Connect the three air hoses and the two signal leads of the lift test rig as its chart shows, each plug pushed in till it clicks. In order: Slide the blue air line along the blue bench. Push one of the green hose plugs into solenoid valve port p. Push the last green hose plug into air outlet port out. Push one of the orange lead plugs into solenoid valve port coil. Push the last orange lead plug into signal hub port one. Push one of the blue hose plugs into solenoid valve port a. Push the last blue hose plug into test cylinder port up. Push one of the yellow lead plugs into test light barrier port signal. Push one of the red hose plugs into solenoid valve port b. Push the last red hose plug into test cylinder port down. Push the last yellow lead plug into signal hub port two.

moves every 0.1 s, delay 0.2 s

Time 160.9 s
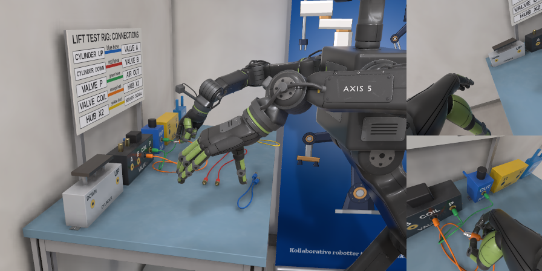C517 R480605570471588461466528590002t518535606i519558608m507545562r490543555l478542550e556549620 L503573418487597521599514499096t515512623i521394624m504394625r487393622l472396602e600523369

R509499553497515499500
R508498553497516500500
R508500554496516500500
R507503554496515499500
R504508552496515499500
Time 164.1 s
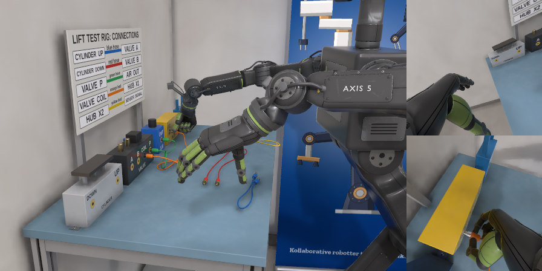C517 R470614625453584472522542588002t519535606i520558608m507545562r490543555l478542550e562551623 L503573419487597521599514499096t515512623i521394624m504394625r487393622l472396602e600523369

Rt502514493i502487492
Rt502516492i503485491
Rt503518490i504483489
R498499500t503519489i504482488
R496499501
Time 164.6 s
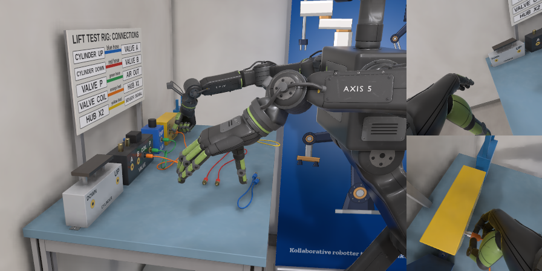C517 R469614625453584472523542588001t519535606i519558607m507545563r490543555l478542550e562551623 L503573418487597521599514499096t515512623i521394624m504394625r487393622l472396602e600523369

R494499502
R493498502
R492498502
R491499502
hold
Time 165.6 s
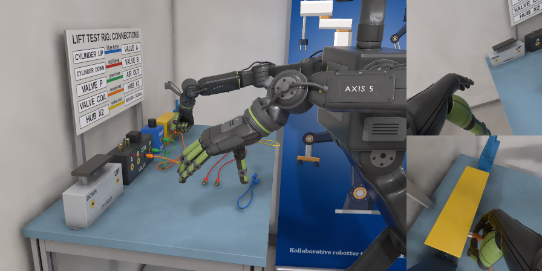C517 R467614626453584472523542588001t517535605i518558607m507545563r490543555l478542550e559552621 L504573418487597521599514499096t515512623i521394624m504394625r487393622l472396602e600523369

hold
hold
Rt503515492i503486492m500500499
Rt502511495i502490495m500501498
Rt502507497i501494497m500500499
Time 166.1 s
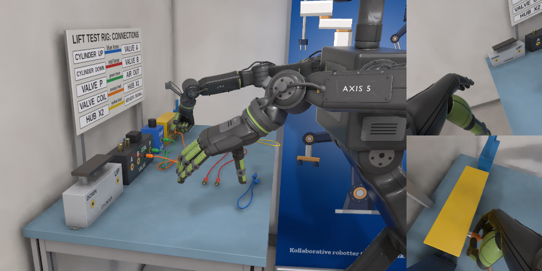C517 R468614626453584472522542588001t519535606i518557607m507545563r490543555l478542550e560551622 L503573419487597521599514499096t515512623i521394624m504394625r487393622l472396602e600523369

R501499500t500502499i500497499
Rt500499500i500500499m500499501
Rt500497500i500502499m500500501
Rt500495500i500504499
Rt499493502i499507500m500499505r500498504l501498504
Rt499496500m500499506r500499503l500499503
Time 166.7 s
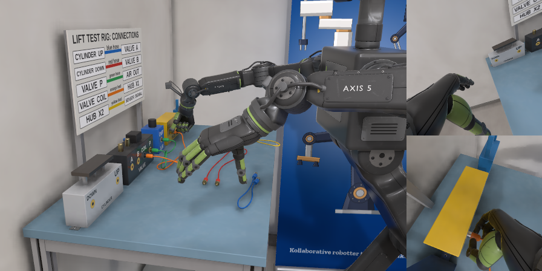C517 R468614626453584472522542588005t519533606i518560607m507545562r490543555l478542550e561551622 L503573418487597521599514499096t515512623i521394624m504394625r487393622l472396602e600523369

Rt499499500i499503501m500500506r500498507l501498506
Rm500500506r500499503l500499503
Rm500500506r500497504l501498503
R502497500r500499503l501499503
R505492502r500499503
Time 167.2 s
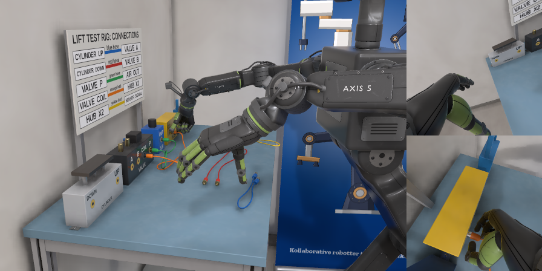C517 R468614626453584472522542588012t518528606i517566608m507544570r490541561l478540556e561551622 L503573418487597521599514499096t515512623i521394624m504394625r487393622l472396602e600523369

R509485505
R515478507r500500502l500500501
R520474507501500499500r500501501l500501501
R520476506r500501501
R516481504501499500500
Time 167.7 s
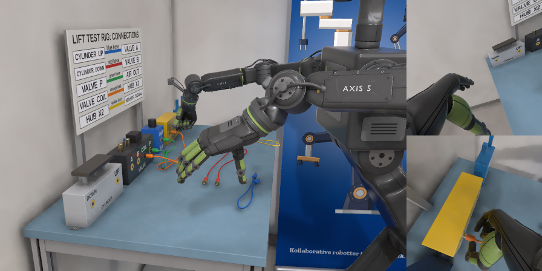C517 R473607628453584472522542588011t518528606i517566608m507544574r490539565l479538559e567548626 L503573419487597521599514499096t515512623i521394624m504394625r487393622l472396602e600523369

R510490502501499500500
hold
hold
hold
R506499492501504500500t500501500i500499500
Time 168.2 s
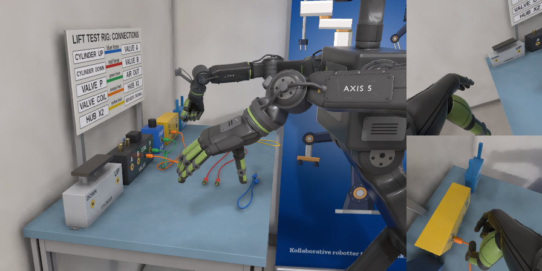C517 R478601629454585474522540589011t518528606i517566608m507544574r490540566l479539560e571546629 L503573419487597521599514499096t515512623i521394624m504394625r487393622l472396602e600523369

R511499482502507500500t500503499i501497499m500500499r500500499l500500499
R517499471503511499500t500501500i500499500m499500500r500499500l500499500
R521500463503515499500r500500501e493499497
R523501459504517499500m500500501r500500501l500500501
R524501456504517498500
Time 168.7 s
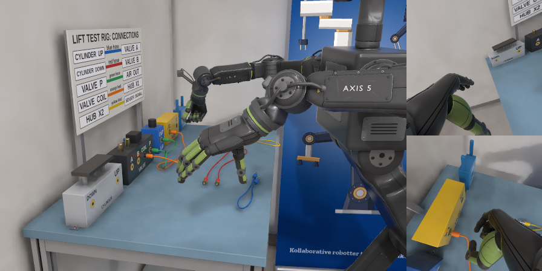C517 R483601621452586482534537587009t518530606i518564608m506544573r490540566l478539559e570546628 L503573419487597521599514499096t515512623i521394624m504394625r487393622l472396602e600523369

R525501455504517498500
R525501455503518497500
R524501455503518497500e473504482
R524501455503518497500e470497479
R524501456503518497500e468490476
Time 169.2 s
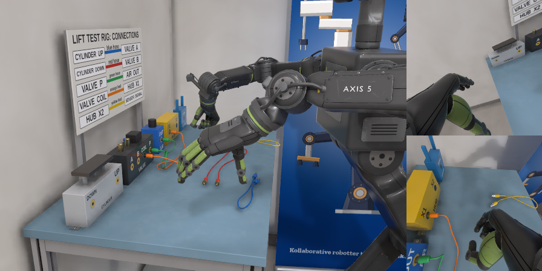C517 R494602601452587502558530576010t518530606i517565608m506544574r490540566l478539560e562548624 L503573418487597521599514499096t515512623i521394624m504394625r487393622l472396602e600523369

R525501456503517496500e468486474
R525501456503517496500e469485472
R525501455502518496500e469485467
R525501455502519496500e470483464
R524501456502518496500e473480463 Le500500500
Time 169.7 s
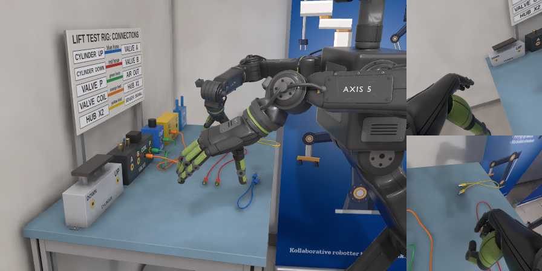C517 R509603575461589524583522552010t518530606i517565608m506544574r490540566l478539560e543542608 L503573418487597521599514499096t515512623i521394624m504394625r487393622l472396602e600523369

R525501456501518495500e476479462 Le500501500
R525499456501518495500e479479460
R524500456501519495500e483486463
R524501457500519496500e487498468
R524502457500518495500e489506470
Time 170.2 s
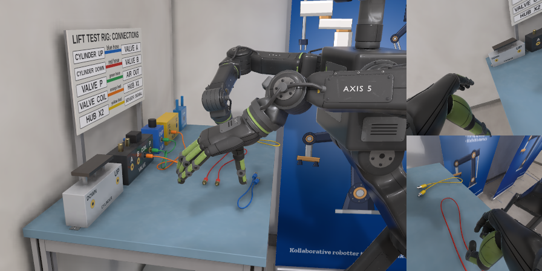C517 R521604554476590537595514526010t518530606i517565608m506544574r490540566l478539560e532533592 L503573418487597521599514499096t515512623i521394624m504394625r487393622l472396602e600523369

R524503457500518495500e491510473
R523505459499518496500
R522508466499517496500
R518514479499516496500
R514521492499515496500
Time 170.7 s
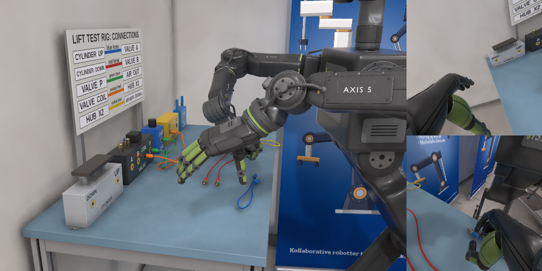C517 R534606530499590543599506491010t518530606i517565608m506544574r490540566l478539560e526537575 L503573418487597521599514499096t515512623i521394624m504394625r487393622l472396602e600523369

R508523503499512497500
R505520507499509498500
R503512505
hold
hold
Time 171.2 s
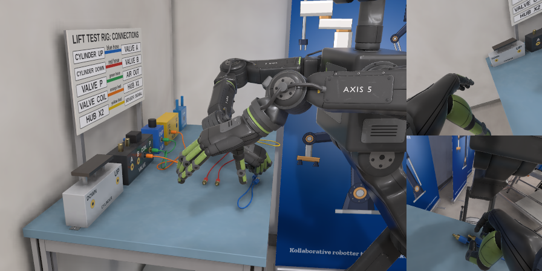C517 R540616527513590541595500469010t518530606i517565608m506544574r490540566l478539560e527545578 L503573418487597521599514499096t515512623i521394624m504394625r487393622l472396602e600523369

R501499501
hold
hold
R501499502
R501499502
R501499502
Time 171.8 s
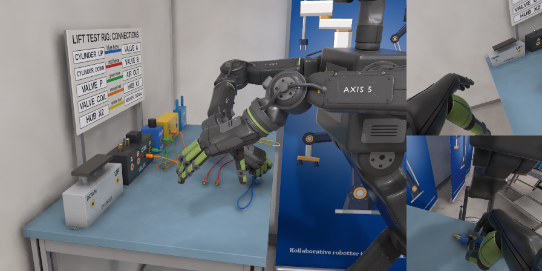C517 R540617527513591540595500469010t518530606i517565608m506544574r490540566l478539560e527545578 L503573418487597521599514499096t515512623i521394624m504394625r487393622l472396602e600523369

hold
hold
R503502507500501500500t500501500i500499500
R505505514
R507506520500502500500
R507507522
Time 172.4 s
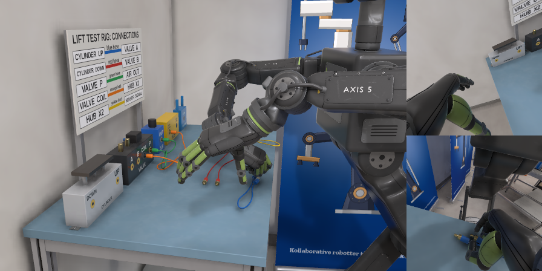C517 R541617529513590541595500468009t518530606i517565608m506544574r490540566l478539560e528545581 L503573418487597521599514499096t515512623i521394624m504394625r487393622l472396602e600523369

R506510520499502500500
R505513515
R503513508
R501512502
R501508501
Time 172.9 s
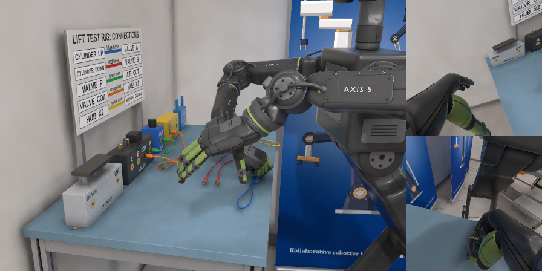C517 R543622538514591539594500466008t518530606i518564608m506544574r490540566l478539560e531547588 L503573418487597521599514499096t515512623i521394624m504394625r487393622l472396602e600523369

hold
R500506503
hold
Rt500504500i501495500
hold
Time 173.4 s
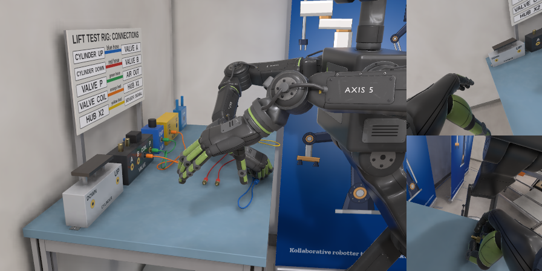C517 R544624538514592537594499466008t518530606i518564608m506544574r490540566l479539559e531548588 L503573418487597521599514499096t515512623i521394624m504394625r487393622l472396602e600524369

Ri501495500
Rt500502500i501495500
Rt499498500i500495500
Rt500497500i500495500
R499505504i500495500
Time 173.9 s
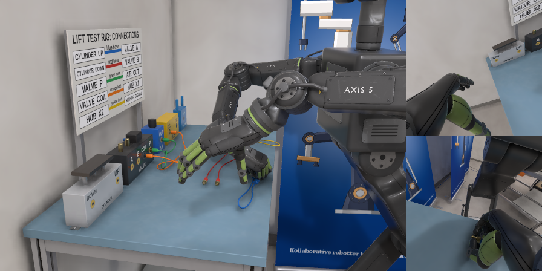C517 R544624538514592537594499466001t518534607i519557608m506544574r490540566l479539559e532548589 L503573418487597521599514499096t515512623i521394624m504394625r487393622l472396602e600524369

R496500508t500502499i500498499r500500499
R492496514t500506498i501497497m500500498r500500497l500500498
R490496520t500509497i501495496m500500497
R489498521m500500497r500500497l501500497
R490503519m500500497r500500497l501500497
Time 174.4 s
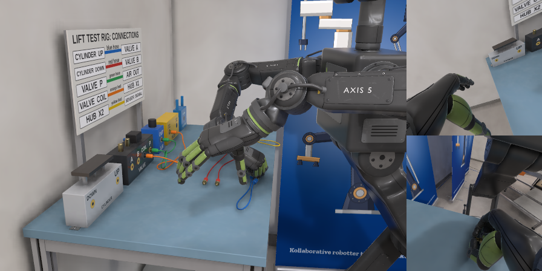C517 R541623543514591538594500466000t518537605i520551606m507544572r490540564l479539558e532547591 L503573418487597521599514499096t515512623i521394624m504394625r487393622l472396602e600524369

R491507515t501503499i501497499m500500497r500500497
R495507511t501504499i501496499m500500497r500500497l500500498
R498507508m500500497r500501497l500500498
R499506505t500505498i500496498m500500497l500500498
Ri500495498m500500497r500501498l500501498
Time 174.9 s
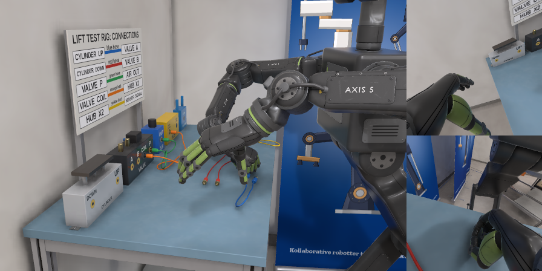C517 R537624548514591538594499466000t518539605i520550606m507544568r490540560l479539555e534546594 L504573418487597521599514499096t515512623i521394624m504394625r487393622l472396602e600524369

Rm500500497r500501498l500501498
Rt501506498m500500497
Rm500501498r500501498l500501499
Rl500501499
Rl500501499
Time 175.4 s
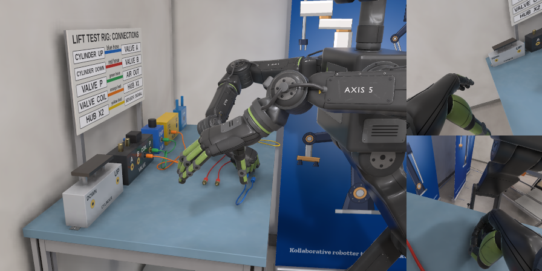C517 R537624549514591538594499466000t517539606i520549607m507544564r490542557l479540552e534547594 L503573418487597521599514499096t515512623i521394624m504394625r487393622l472396602e600524369

hold
hold
hold
hold
hold
